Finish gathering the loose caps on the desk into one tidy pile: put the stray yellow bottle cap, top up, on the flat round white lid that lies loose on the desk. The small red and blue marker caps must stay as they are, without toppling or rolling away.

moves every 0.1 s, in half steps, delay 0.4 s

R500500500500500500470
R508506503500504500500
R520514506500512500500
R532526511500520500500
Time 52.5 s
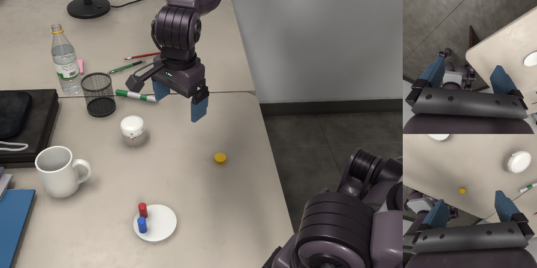C545 R490637409500600500424500565094e518559485 L536636303500600500424500565094e618577279

R541536511500528500500
R545546513500532500500
R545552513500534500500
R543556511500536500500
R542560510500536500500
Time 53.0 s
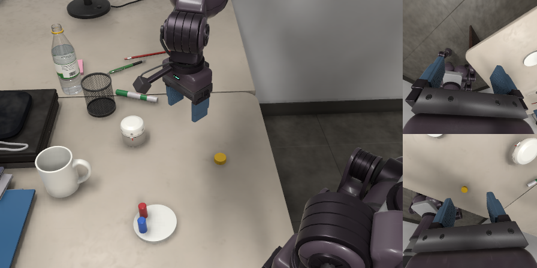C545 R496642411500600500434500575064e520560487 L536636303500600500424500565094e618577279

R536562510500536500500
R532564508500536500500
R528562507500534500500
R525562504500532500500
R517554503500528500500
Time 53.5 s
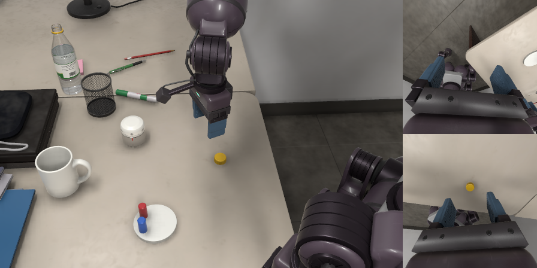C545 R508658415500600500462500593064e523572490 L536636303500600500424500565094e618577279

R511542503500522500500
R507528502500514500500
R504518502
R501508501500502500500
hold
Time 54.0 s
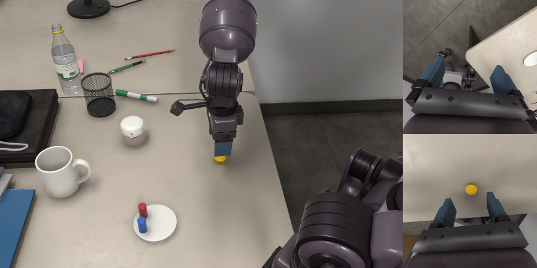C545 R513672416500600500489500599064e528588492 L536636303500600500424500565094e618577279

hold
R500502500
R500516500
R500532503
R500542503
R500544503
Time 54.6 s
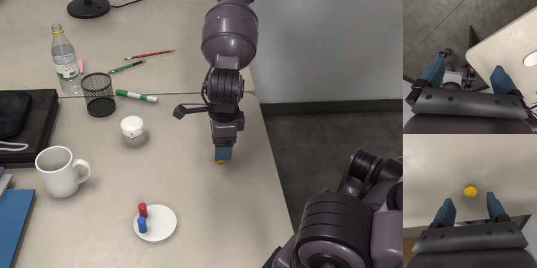C545 R514675416500600500492500600064e529590492 L536636303500600500424500565094e618577279

R500532503
R501520501
R500510500
hold
hold
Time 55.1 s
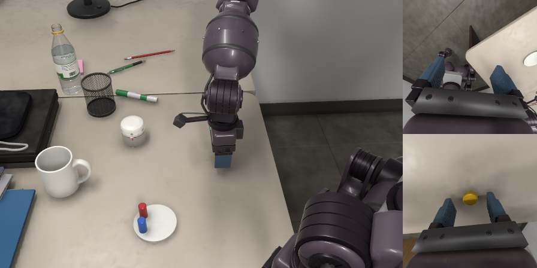C545 R514684417500600500492500600064e531597491 L536636303500600500424500565094e618577279

hold
R500498500499502501460
R500498500500502500460
R500500500500500500460
R499500501500498500460
R500500500500500500460
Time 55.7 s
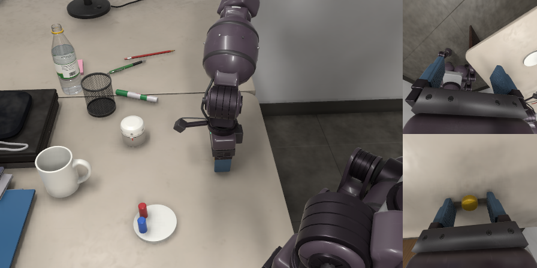C545 R514686417500600500492500600064e532598491 L536636303500600500424500565094e618577279

R500500500500500500469
hold
hold
R499492499
R497474497
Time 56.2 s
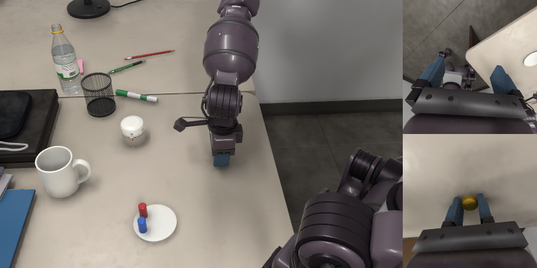C545 R514686417500600500493500600031e532598491 L536636303500600500424500565094e618577279

R491456487
R481444471
R466444449
R452450430
R446462419
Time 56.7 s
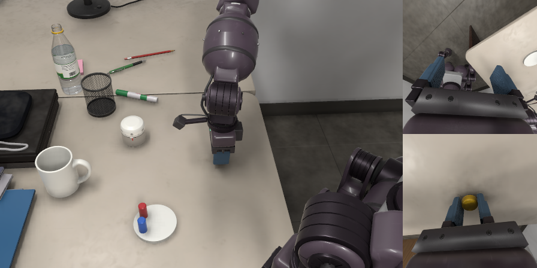C545 R513681416500600500493500600030e530595491 L536636303500600500424500565094e618577279

R444474413
R441484410
R438492407
R438500410
R444508416
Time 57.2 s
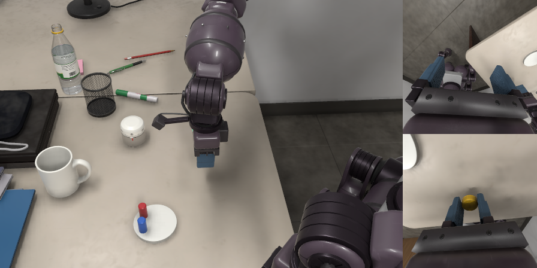C545 R501669397500600500492500600030e521599478 L536636303500600500424500565094e618577279

R450512429
R462516445
R476516462
R487512480
R492506491
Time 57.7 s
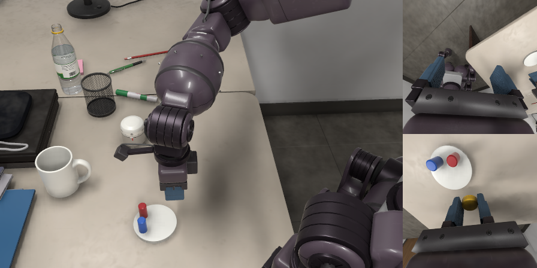C545 R485670375500600500492500600030e515608454 L536636303500600500424500565094e618577279

hold
hold
hold
R500514503
R500530503
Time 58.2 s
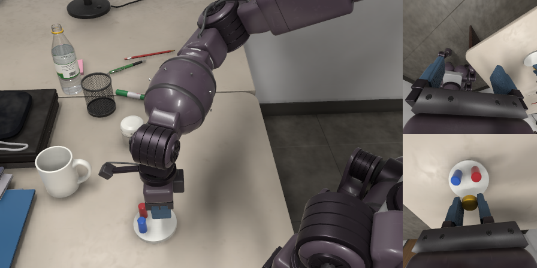C545 R482672369500600500492500600030e514611448 L536636303500600500424500565094e618577279

R500540500
R500540500
R500534500
R499528501
R499518499
R500512500
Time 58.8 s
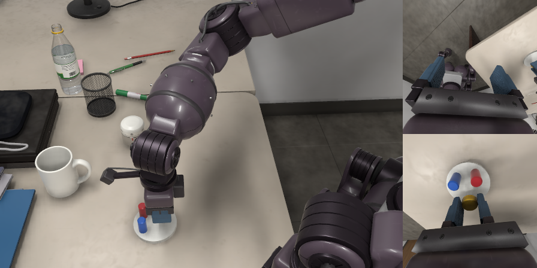C545 R481677369500600500493500600030e515613447 L536636303500600500424500565094e618577279

hold
hold
hold
hold
R500500500
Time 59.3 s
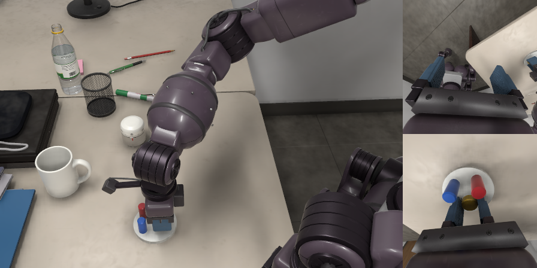C545 R481683369500600500492500600030e517616445 L536636303500600500424500565094e618577279

hold
hold
hold
R500500500500500500533
hold
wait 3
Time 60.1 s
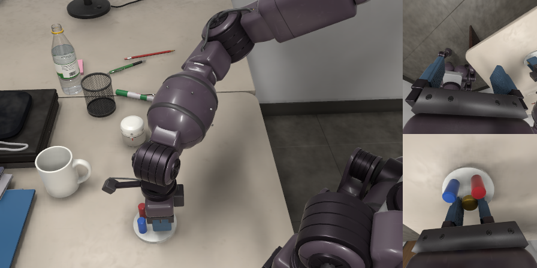C545 R481683369500600500492500600030e517616445 L536636303500600500424500565094e618577279

hold
hold
R500490500
R500476500
R504456502
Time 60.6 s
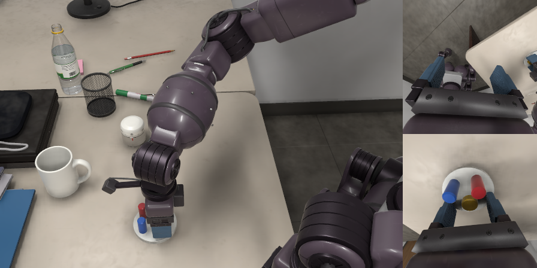C545 R481683369500600500492500600063e517616445 L536636303500600500424500565094e618577279

R510436505
R515422508
R524416511
R533422515
R540432520
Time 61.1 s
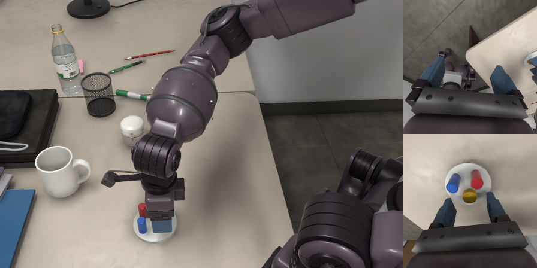C545 R482674369499600500492500600063e515612448 L536636303500600500424500565094e618577279

R539450518
R532464517
R519482509
R507494504
hold
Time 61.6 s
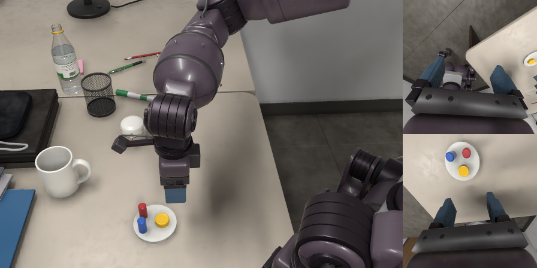C545 R491655374499600500492500600063e513604457 L536636303500600500424500565094e618577279

hold
hold
hold
hold
hold
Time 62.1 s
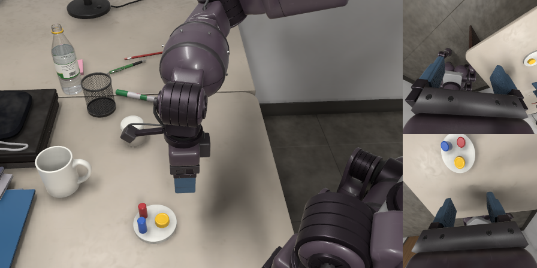C545 R494653375500600500493500600063e513603459 L536636303500600500424500565094e618577279

hold
hold
hold
hold
hold
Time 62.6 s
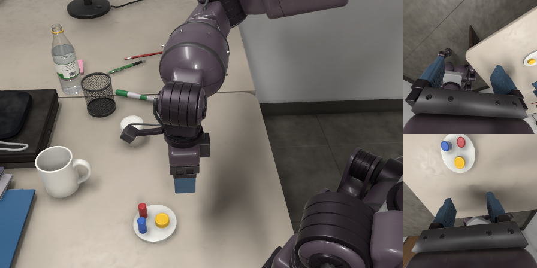C545 R494653375500600500492500600063e513603459 L536636303500600500424500565094e618577279

done
